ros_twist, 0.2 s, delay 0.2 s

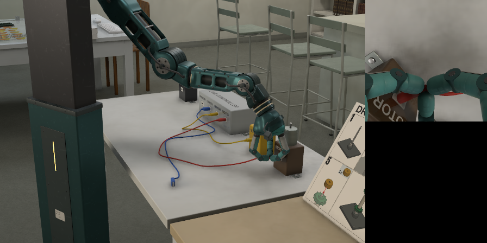R 181 -569 896, 7 -4 -100, 6 100 -4, 5, tips 0 -12 137, 9 5 137, -9 5 137. Base. Camera -1130 -1250 1538, 75 58 -34, 61 -79 0

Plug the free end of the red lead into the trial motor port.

twist: {linear: {x: -0.008, y: 0.000, z: 0.002}, angular: {x: 0.00, y: 0.00, z: 0.00}}
gripper: {position: 0.006}
thumb: {thumb_x: 0.000, thumb_y: -0.011, thumb_z: 0.002}
index: {index_x: 0.011, index_y: 0.006, index_z: 0.003}
middle: {middle_x: -0.008, middle_y: 0.009, middle_z: -0.002}
cmd_vel: {linear: {x: 0.001, y: 0.000}, angular: {z: 0.00}}
